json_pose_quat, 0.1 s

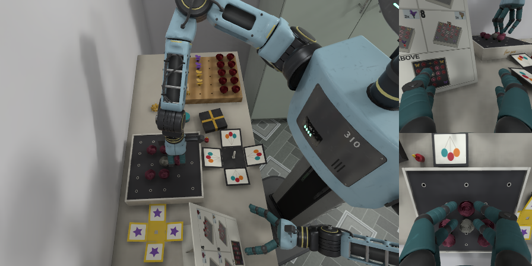R 408 -245 868, 0 0 -100, 34 94 0, 28, tips 18 -22 131, 19 22 131, -19 22 131, -19 -22 131. L 275 64 815, 80 -54 -26, -56 -83 0, 112, tips 19 66 131, 19 -66 131, -19 -66 131, -19 66 131. Base. Camera 483 142 1642, -20 -49 -85, -92 39 -1
{"right": {"position": [0.408, -0.245, 0.868], "rotation": [0.001, 0.171, 0.985, 0.001], "gripper": 0.028, "thumb": [0.018, -0.022, 0.131], "index": [0.019, 0.022, 0.131], "middle": [-0.019, 0.022, 0.131], "ring": [-0.019, -0.022, 0.131]}, "left": {"position": [0.275, 0.064, 0.815], "rotation": [0.179, 0.759, -0.233, 0.581], "gripper": 0.112, "thumb": [0.019, 0.066, 0.131], "index": [0.019, -0.066, 0.131], "middle": [-0.019, -0.066, 0.131], "ring": [-0.019, 0.066, 0.131]}, "base": [0.000, 0.000, 0.000]}

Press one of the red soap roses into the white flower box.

{"right": {"position": [0.372, -0.277, 0.885], "rotation": [-0.001, 0.172, 0.985, 0.001], "thumb": [0.018, -0.023, 0.132], "middle": [-0.019, 0.023, 0.130], "ring": [-0.019, -0.023, 0.131]}}
